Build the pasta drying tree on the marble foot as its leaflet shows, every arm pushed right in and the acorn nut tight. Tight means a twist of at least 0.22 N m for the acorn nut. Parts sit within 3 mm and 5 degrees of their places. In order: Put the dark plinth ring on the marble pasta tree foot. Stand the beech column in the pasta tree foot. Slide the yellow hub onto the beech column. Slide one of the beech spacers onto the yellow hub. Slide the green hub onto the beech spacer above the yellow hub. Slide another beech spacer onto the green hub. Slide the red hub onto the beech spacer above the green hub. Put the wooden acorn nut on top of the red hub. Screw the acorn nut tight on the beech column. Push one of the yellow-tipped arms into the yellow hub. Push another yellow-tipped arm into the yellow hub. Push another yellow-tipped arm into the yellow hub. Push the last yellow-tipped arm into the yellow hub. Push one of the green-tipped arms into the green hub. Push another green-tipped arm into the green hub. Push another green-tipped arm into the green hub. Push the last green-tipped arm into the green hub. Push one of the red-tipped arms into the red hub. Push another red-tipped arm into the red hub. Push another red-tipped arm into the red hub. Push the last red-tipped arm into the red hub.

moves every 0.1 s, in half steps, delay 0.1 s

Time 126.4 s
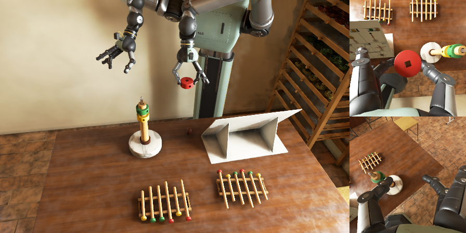C543 R438660502469568433410500543066t500457644i523603629m500540646r477600631e421605610 L514667489503590456400501497050t500535644i523411640m500467646r477419644e581574520

hold
hold
hold
hold
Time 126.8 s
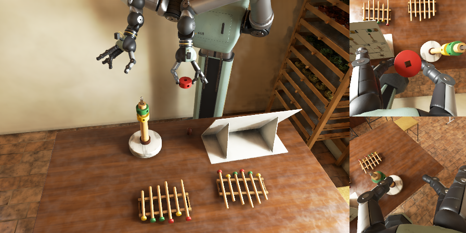C543 R438660501469568433410500543066t500457644i523603629m500540646r477600631e421605610 L514667489502590457400501497050t500535644i523411640m500467646r477419644e582574520

L504500501
hold
hold
hold
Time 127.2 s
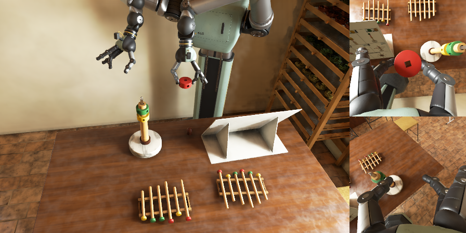C543 R438660502469568433410500543066t500457644i523603629m500540646r477600631e421605611 L514667489502590456400501497050t500535644i523411640m500467646r477419644e582574520

L504498501
hold
B503499495
B512497482
L500498500500500498500 B524494464
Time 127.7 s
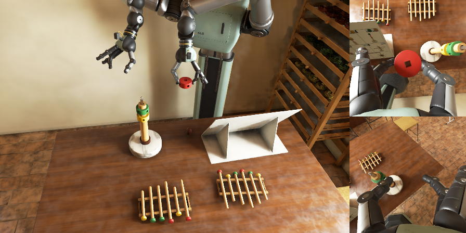C543 R437659503468567434410500544066t500457644i523603629m500540646r477600631e419605612 L513667489501590456400501498050t500535644i523411640m500467646r477419644e579574518

Le493498507 B533491449
B538489441
B538490441
B533491449
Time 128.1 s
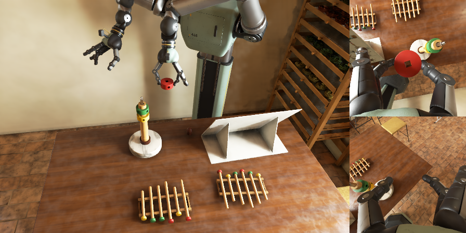C543 R411661510458568440418500557066t500457644i523603629m500540646r477600631e412605623 L485668485496590457401502514050t500535644i523411640m500467646r477419644e553574505

B524494462
R513490506498500502500 L513494506 B511497482
hold
hold
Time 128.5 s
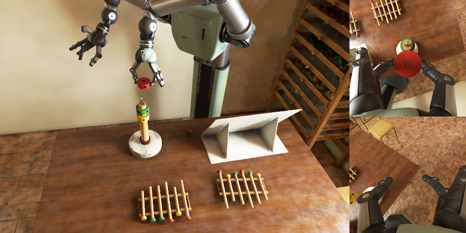C543 R397660518453567443423501564066t500457644i523603629m500540646r477600631e409605629 L468667486492590457403502523050t500535644i523411640m500467646r477419644e542573501

hold
hold
hold
hold
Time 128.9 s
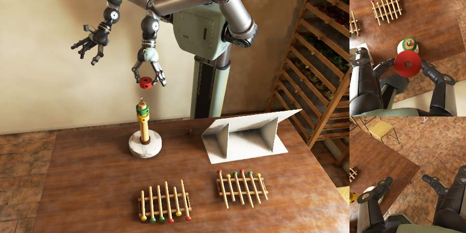C543 R399660518453567443423500564066t500457644i523603629m500540646r477600631e409605628 L469667486492590457403502523050t500535644i523411640m500467646r477419644e542574501

hold
hold
hold
L498500478
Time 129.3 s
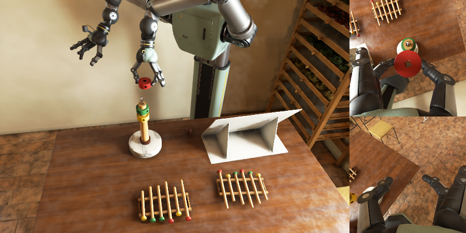C543 R399660518453567443423500564066t500457644i523603629m500540646r477600631e409605628 L469667486492590457403502523050t500535644i523411640m500467646r477419644e542573501

L492504457
L492506447
L494508446
L496510460
